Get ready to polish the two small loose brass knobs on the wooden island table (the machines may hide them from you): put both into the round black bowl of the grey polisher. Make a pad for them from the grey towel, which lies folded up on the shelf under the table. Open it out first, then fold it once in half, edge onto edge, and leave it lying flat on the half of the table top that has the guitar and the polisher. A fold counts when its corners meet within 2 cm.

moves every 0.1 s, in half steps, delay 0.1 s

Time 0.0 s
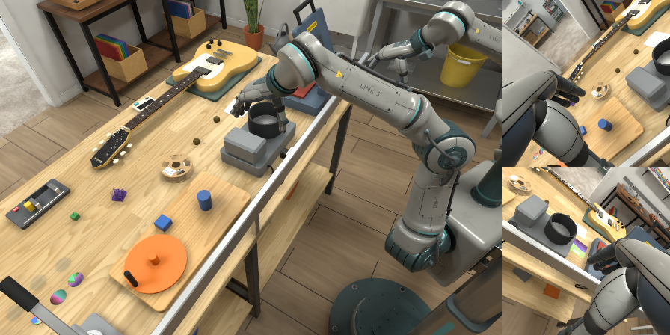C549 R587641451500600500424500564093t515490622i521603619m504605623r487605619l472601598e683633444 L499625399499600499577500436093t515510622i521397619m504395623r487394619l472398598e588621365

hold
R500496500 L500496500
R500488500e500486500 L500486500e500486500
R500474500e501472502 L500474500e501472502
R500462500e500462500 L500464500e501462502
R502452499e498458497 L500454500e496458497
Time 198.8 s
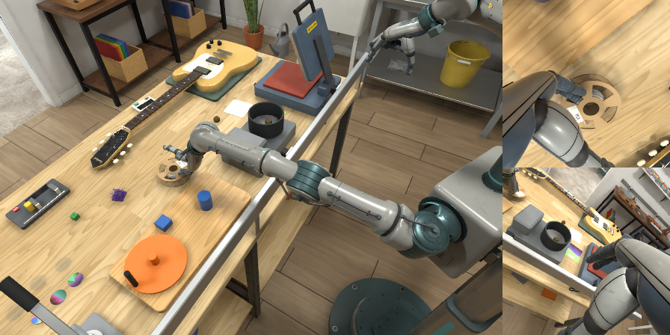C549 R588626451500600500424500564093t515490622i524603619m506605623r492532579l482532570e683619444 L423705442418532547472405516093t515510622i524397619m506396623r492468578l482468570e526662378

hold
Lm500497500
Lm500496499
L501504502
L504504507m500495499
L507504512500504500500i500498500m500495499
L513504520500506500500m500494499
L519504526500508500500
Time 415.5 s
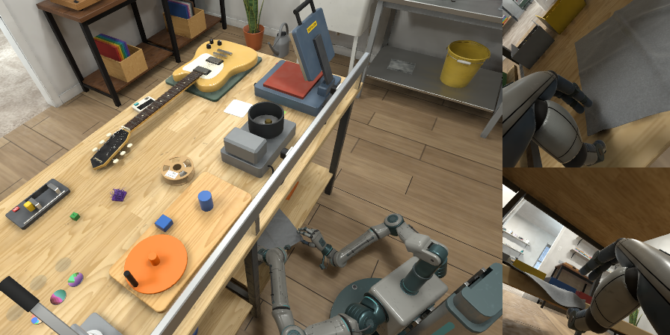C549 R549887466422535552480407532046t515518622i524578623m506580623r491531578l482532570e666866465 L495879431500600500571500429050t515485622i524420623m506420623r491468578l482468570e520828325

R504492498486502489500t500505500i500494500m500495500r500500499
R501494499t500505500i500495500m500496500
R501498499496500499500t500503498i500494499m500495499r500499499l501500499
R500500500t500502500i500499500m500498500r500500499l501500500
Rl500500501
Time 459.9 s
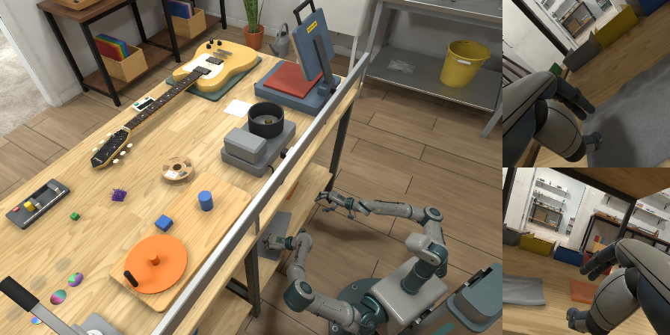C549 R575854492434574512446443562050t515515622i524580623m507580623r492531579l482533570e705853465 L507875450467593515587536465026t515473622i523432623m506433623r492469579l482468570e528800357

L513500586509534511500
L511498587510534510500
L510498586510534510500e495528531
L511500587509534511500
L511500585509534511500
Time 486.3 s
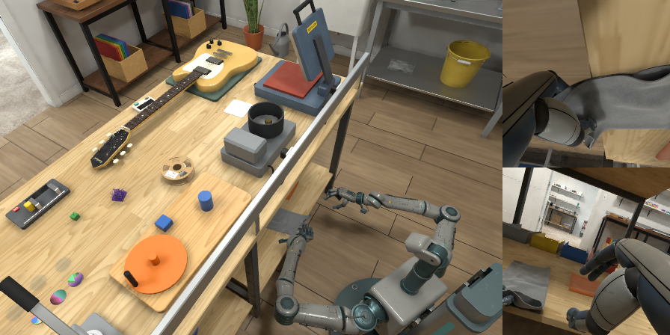C549 R590855496434575504439443555049t515515622i524580623m507580623r491531578l482532570e720842459 L550883479513513598455412517000t517452621i520439622m503451624r487449620l473434607e517834355

R556480495507502504500 L487490507488502464500m502514492
R554480495507504504500 L487488507488500464500
R548480496507504504500 L485488508488500466500
R544484497504502504500 L483490509489500468500
R540486499503502503500 L483490509488500466500
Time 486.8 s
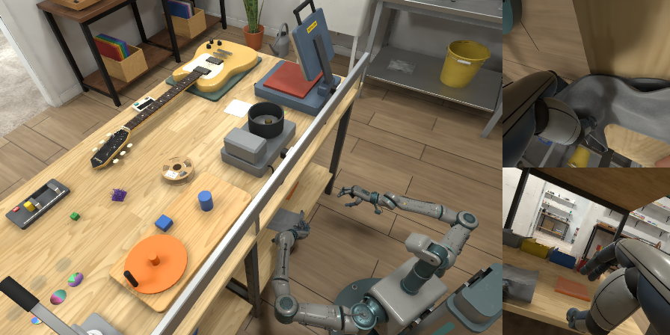C549 R605849495431572511443437553049t515515622i524580623m506580623r491531578l482532570e733838447 L547880481519520596429435528000t518451621i522438622m503452623r487450620l472435607e518839358

R537486499504502501500 L482490508486500468500
R532488498506502503500 L480488509488500469500
R527490498504502504500 L480488509489500468500
R520492499 L480486509491498469500
R514494500 L479486511489498473500
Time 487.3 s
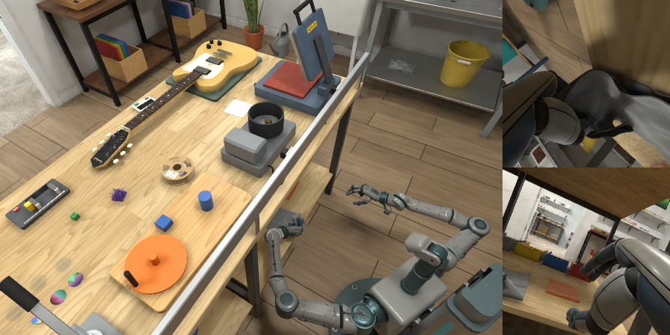C549 R616845494429569516447433552050t515515622i524580623m506580623r491531578l482532570e740836437 L542877483527524593412466534000t518451620i522438622m503453623r487450620l472435607e519843365

R508496500500500500500 L479486511491498475500
R504500498 L482486510492496476500
R501500499 L480486509491496478500
L479482511491498478500
L475478512492496476500
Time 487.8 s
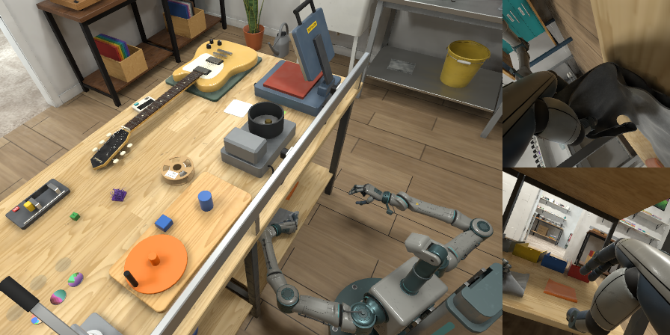C549 R617844494429569516447433552050t515515622i524580623m507580623r491531578l482532570e741835436 L537874485530526592407488534000t518451620i522438622m503453623r487450620l472435607e521844370

L472476512494494478500
L472476512494494480500
L471474514494492478500
L478478512495494482500
L489488506
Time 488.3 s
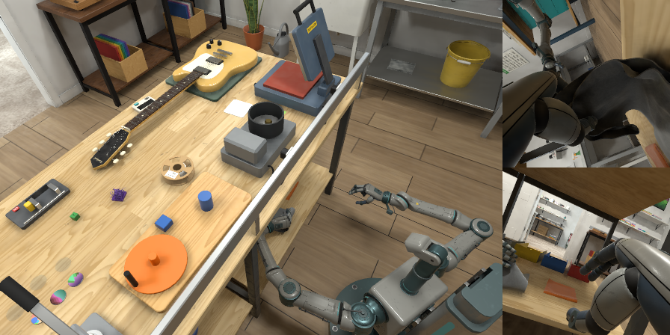C549 R617844494429569516447433552050t515515622i524580623m507580623r491531578l482532570e741835436 L530867488531526592405510529000t518451620i522438622m503453623r487450620l472435607e524845376

hold
L500500500
hold
hold
hold
L497496500500498503500
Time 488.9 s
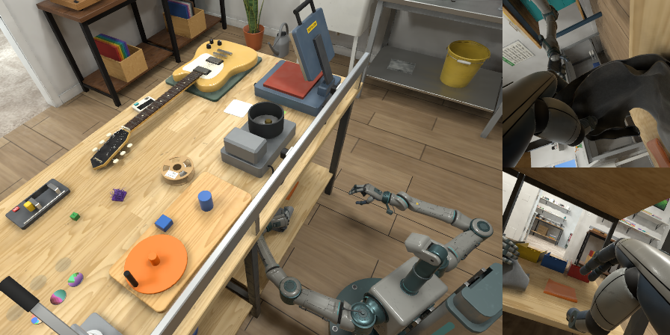C549 R617844494429569516447433552050t515515622i524580623m507580623r491531578l482532570e741835436 L528866489531526592405514528000t518451620i522438622m503453623r487450620l472435607e524845377

L492476503503496514500
L489452506508494527500
L487438507508492532500
L486436506507488534500
L486434506507486531500
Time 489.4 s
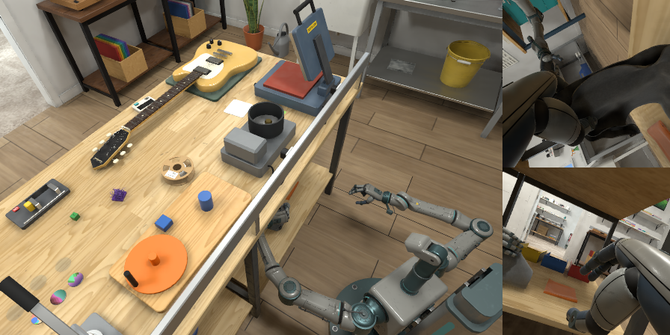C549 R617844494429569516447433552050t515515622i524580623m506580623r491531578l482532570e741835436 L526857491522526594403497524000t518451620i522438622m503453623r487450620l472435607e523838374

L486430506505484527500
L485428508502482521500
L480430509502482516500
L479430511500482511500
L482432510500482508500
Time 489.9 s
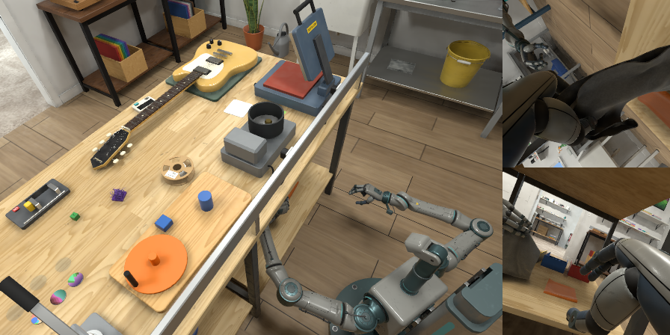C549 R617844494429569516447433552050t515515622i524580623m507580623r491531578l482532570e741835436 L520838493501525597404474508000t518451620i522438622m503453623r487450620l472435607e522826369

L485428508500484506500e507470504
L486430506500486503500
L493430504500488503500
L500430503500490500500
L507438496500490500500
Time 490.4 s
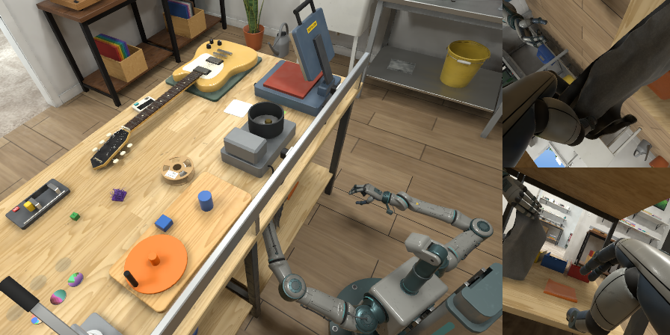C549 R617844494429569516447433552050t515515622i524580623m507580623r491531578l482532570e741835436 L516819495487525596405469495000t518451620i522438622m503453623r487450620l472435607e524817371

L519446488500492500500
L535452481
L546462475500502500500
L554472469500504500500
L563476463500504500500
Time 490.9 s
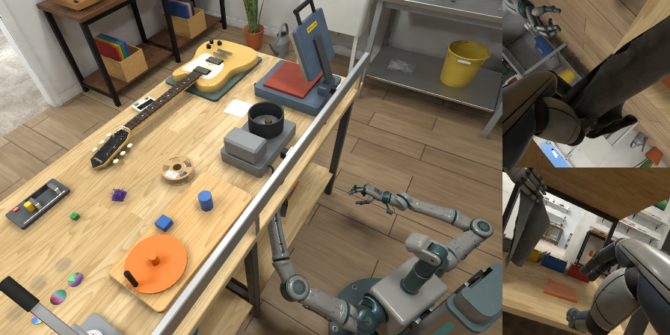C549 R617844494429569516447433552050t515515622i524580623m507580623r491531578l482532570e741835436 L523804491482525595405469490000t518451620i522438622m503453623r487450620l472435607e525810366

L567480461
L568484460500504500500
L569486458
L571488457
L572490455499502499500e498498468
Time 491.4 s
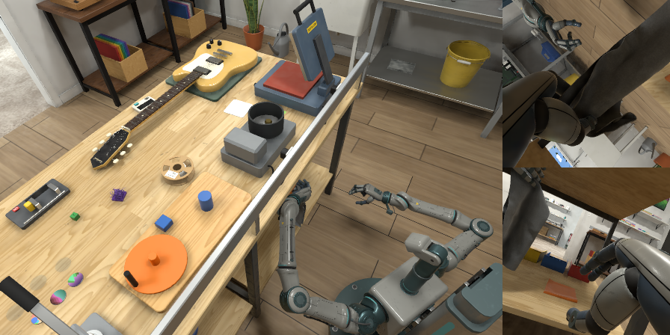C549 R617844494429569516447433552050t515515622i524580623m506580623r491531578l482532570e741835436 L541799480484524596405469493000t518451620i522438622m503453623r487450620l472435607e524806354

L574490454499504499500e499498469
L572492455
L575490455500504500500
L571490457
L568490457
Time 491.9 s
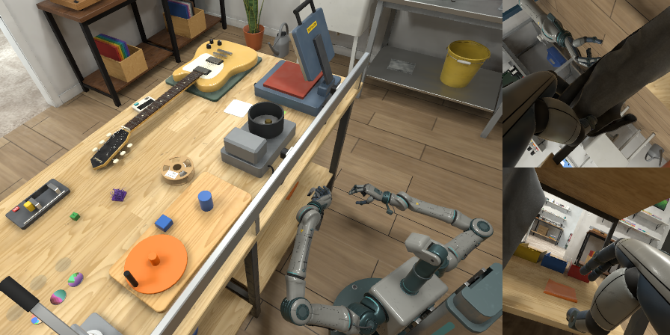C549 R617844494429569516447433552050t515515622i524580623m507580623r491531578l482532570e741835436 L561796467486524596405469495000t518451620i522438622m503453623r487450620l472435607e525805345

L555494464
L539498476
L533500479
L530500479500502500500
L528500482
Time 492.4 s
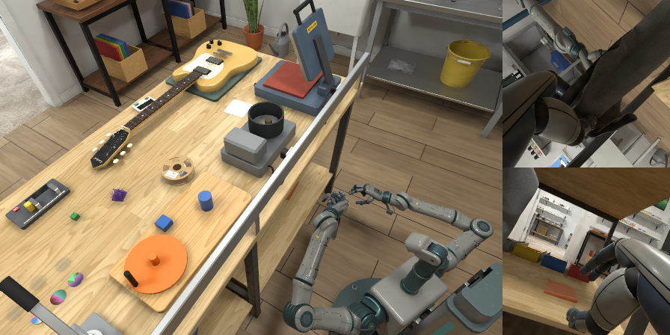C549 R617844494429569516447433552050t515515622i524580623m507580623r491531578l482532570e741835436 L575795459487524596405469495000t518451620i522438622m503453623r487450620l472435607e526802339

L526500484
L517500488
hold
hold
hold
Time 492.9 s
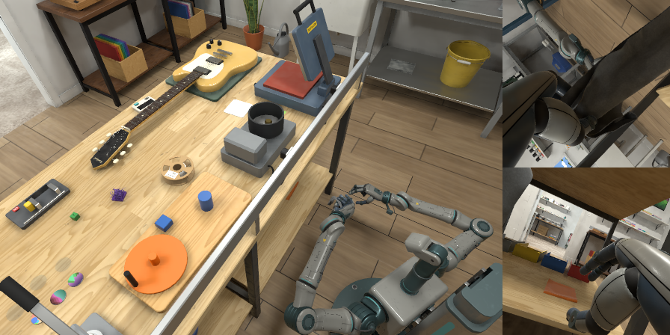C549 R617844494429569516447433552050t515515622i524580623m507580623r491531578l482532570e741835436 L581795455488524596405469496000t518451620i522438622m503453623r487450620l472435607e527801338

hold
hold
hold
hold
hold
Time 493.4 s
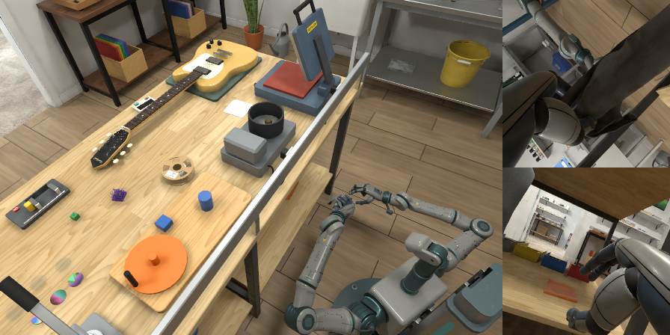C549 R617844494429569516447433552050t515515622i524580623m507580623r491531578l482532570e741835436 L581795455488524596405469496000t518451620i522438622m503453623r487450620l472435607e527801338

hold
hold
hold
R500496500e499492499 L500496500
R500488500e500484500 L500488500e499490501
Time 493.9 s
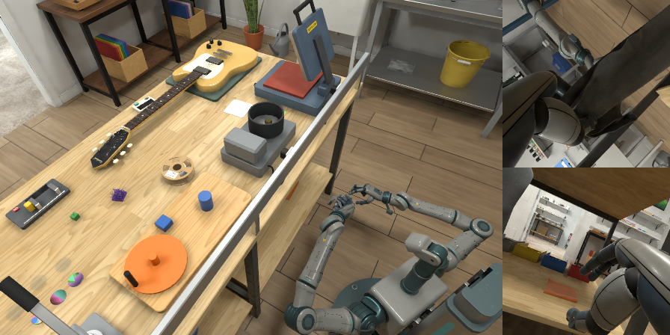C549 R617844494429569516447433552050t515515622i524580623m507580623r491531578l482532570e741835436 L581795455488524596405469496000t518451620i522438622m503453623r487450620l472435607e527801338

R500482500e500480500 L500482500e499482501
R500476500e500476500 L500478500e499476501
R500470500e500468500 L500470500e500470500
R500464500e500462500 L500464500e501464501
R501460501e500462500 L500458500e501460501
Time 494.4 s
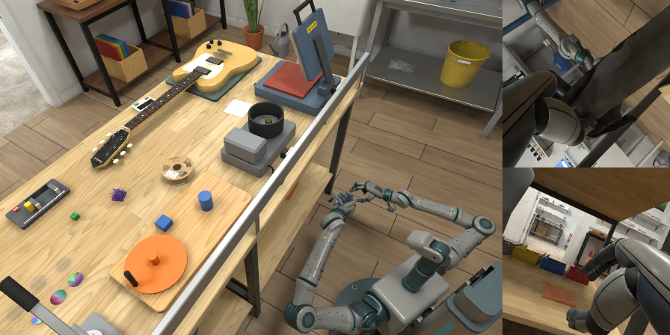C549 R617838494429569516447433552050t515515622i524580623m507580623r491531578l482532570e741829436 L581789455488524596405469496000t518451620i522438622m503453623r487450620l472435607e527795338

R500452500e500460500 L500452500e501456501
R500450500e500458500 L500450500e501454501
R500452500e500458500 L500452500e501454501
R500454500e500456500 L500452500e501454501
R500460500e500456500 L500458500e500458500
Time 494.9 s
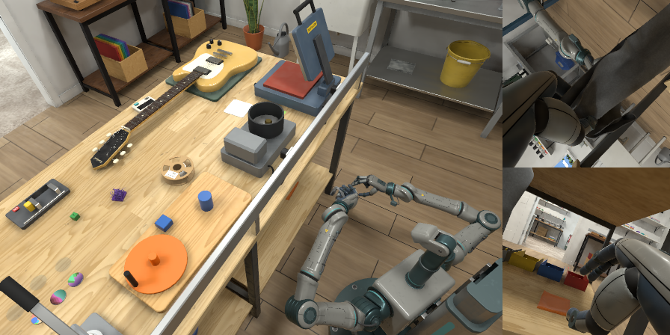C549 R617826494429569516447433552050t515515622i524580623m507580623r491531578l482532570e741818436 L581776455488524596405469496000t518451620i522438622m503453623r487450620l472435607e527783338

R500460500e500458500 L500460500e500458500
R500458500e500458500 L500460500e500458500
R500458500e500458500 L500458500e500458500
R500458500e500458500 L500458500e501460501
R500458500e500460500 L500460500e501460501
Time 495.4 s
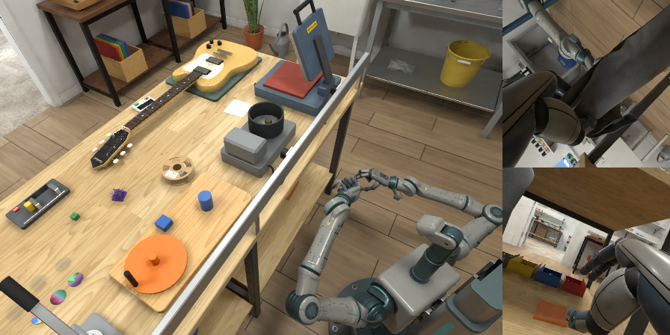C549 R617814494429569516446433552050t515515622i524580623m507580623r491531578l482532570e741806436 L581764455488524596405469496000t518451620i522438622m503453623r487450620l472435607e527772338

R500462500e500462500 L500462500e499462501
R500462500e500460500 L500462500e499460501
R500458500e500458500 L500458500e500458500
R500458500e500458500 L500458500e500458500
R500458500e500458500 L500458500e501458501
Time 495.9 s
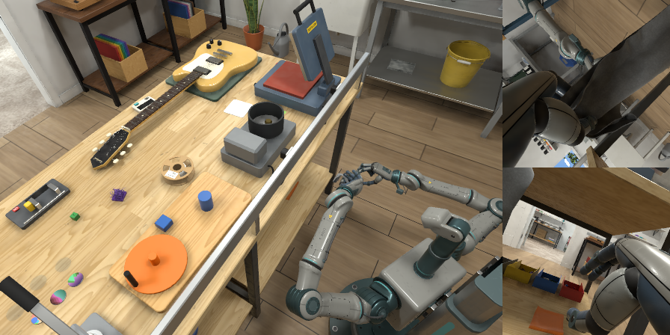C549 R617802494429569516447433552050t515515622i524580623m507580623r491531578l482532570e741793436 L581752455488524596405469496000t518451620i522438622m503453623r487450620l472435607e527759338

R500458500e500460500 L500458500e500458500
R500462500e501460499 L500460500e500458500
R500456500e500456500 L500458500e500456500
R500458500e501456499 L500458500e500458500
R500460500e501458499 L500460500e500460500
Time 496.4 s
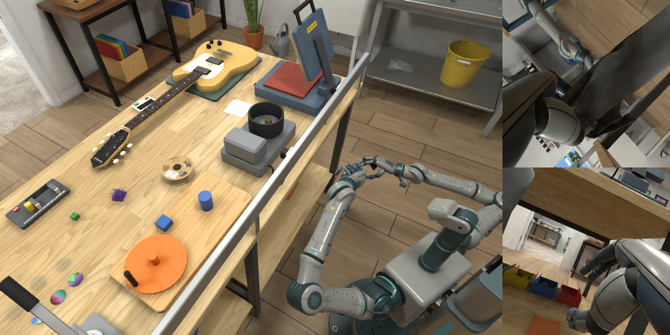C549 R617791494429569516446433552050t515515622i524580623m507580623r491531578l482532570e741783436 L581742455488524596405469496000t518451620i522438622m503453623r487450620l472435607e527749338

R500460500e500460500 L500458500e500458500
R500454500e500458500 L500454500e500456500
R500458500e500458500 L500458500e500458500
R500458500e500456500 L500458500e500458500
R500460500e501458499 L500462500e500458500
